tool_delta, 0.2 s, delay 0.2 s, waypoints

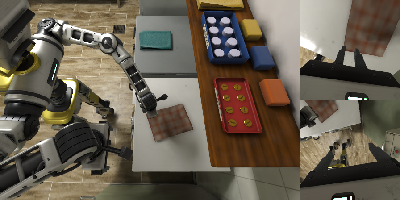R -135 482 24, 0 100 0, 0 0 -100, 110. L 21 771 235, 11 99 3, 27 0 -96, 28. Camera 1701, 1 93 37, 100 -1 0

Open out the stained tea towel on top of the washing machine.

R500500500 L500500504500500501500
